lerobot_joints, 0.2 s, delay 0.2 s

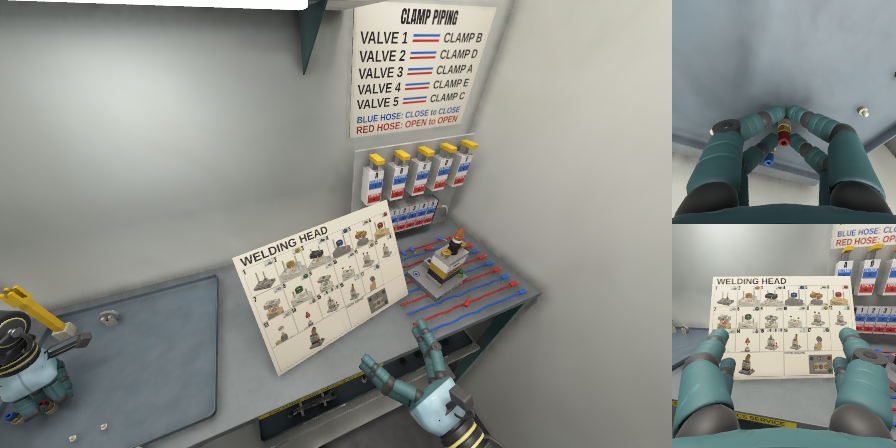R joints -38 37 -22 134 7 9 95, 357 -64 1011, 76 64 7, 64 -77 0, 112, tips 19 -66 131, 19 66 131, -19 66 131, -19 -66 131. L joints 92 116 -117 99 -104 72 -137, 201 618 887, -14 11 -99, -56 -83 -1, 1, tips 19 10 129, 19 -7 128, -19 -13 130, -19 13 130. Torso joints 760. Base. Camera 135 15 1472, 77 12 -62, 16 -99 0
{"right_j1.pos": -38.0, "right_j2.pos": 36.6, "right_j3.pos": -21.8, "right_j4.pos": 134.1, "right_j5.pos": 7.3, "right_j6.pos": 9.4, "right_j7.pos": 94.7, "right_grip.pos": 100, "right_thumb_x.pos": 18.6, "right_thumb_y.pos": -65.9, "right_thumb_z.pos": 131.1, "right_index_x.pos": 18.6, "right_index_y.pos": 65.8, "right_index_z.pos": 131.2, "right_middle_x.pos": -18.6, "right_middle_y.pos": 65.8, "right_middle_z.pos": 131.2, "right_ring_x.pos": -18.6, "right_ring_y.pos": -65.8, "right_ring_z.pos": 131.2, "left_j1.pos": 92.5, "left_j2.pos": 116.3, "left_j3.pos": -116.8, "left_j4.pos": 99.4, "left_j5.pos": -103.9, "left_j6.pos": 72.1, "left_j7.pos": -136.5, "left_grip.pos": 1, "left_thumb_x.pos": 18.5, "left_thumb_y.pos": 10.3, "left_thumb_z.pos": 128.7, "left_index_x.pos": 18.6, "left_index_y.pos": -6.6, "left_index_z.pos": 127.8, "left_middle_x.pos": -18.6, "left_middle_y.pos": -12.6, "left_middle_z.pos": 130.2, "left_ring_x.pos": -18.6, "left_ring_y.pos": 12.7, "left_ring_z.pos": 130.1, "t1.pos": 759.7, "forward.pos": 0.0, "left.pos": 0.0, "turn_left.pos": 0.0}

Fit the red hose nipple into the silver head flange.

{"right_j1.pos": -38.0, "right_j2.pos": 36.6, "right_j3.pos": -21.8, "right_j4.pos": 134.1, "right_j5.pos": 7.4, "right_j6.pos": 9.5, "right_j7.pos": 94.7, "right_grip.pos": 100, "right_thumb_x.pos": 18.6, "right_thumb_y.pos": -65.8, "right_thumb_z.pos": 131.2, "right_index_x.pos": 18.6, "right_index_y.pos": 65.7, "right_index_z.pos": 131.2, "right_middle_x.pos": -18.6, "right_middle_y.pos": 65.7, "right_middle_z.pos": 131.2, "right_ring_x.pos": -18.6, "right_ring_y.pos": -65.7, "right_ring_z.pos": 131.2, "left_j1.pos": 92.1, "left_j2.pos": 117.4, "left_j3.pos": -114.6, "left_j4.pos": 100.7, "left_j5.pos": -103.8, "left_j6.pos": 73.9, "left_j7.pos": -136.7, "left_grip.pos": 0, "left_thumb_x.pos": 18.5, "left_thumb_y.pos": 10.5, "left_thumb_z.pos": 128.8, "left_index_x.pos": 18.6, "left_index_y.pos": -6.5, "left_index_z.pos": 127.8, "left_middle_x.pos": -18.6, "left_middle_y.pos": -6.2, "left_middle_z.pos": 127.9, "left_ring_x.pos": -18.6, "left_ring_y.pos": 6.1, "left_ring_z.pos": 127.7, "t1.pos": 759.7, "forward.pos": 0.1, "left.pos": -0.1, "turn_left.pos": 0.0}
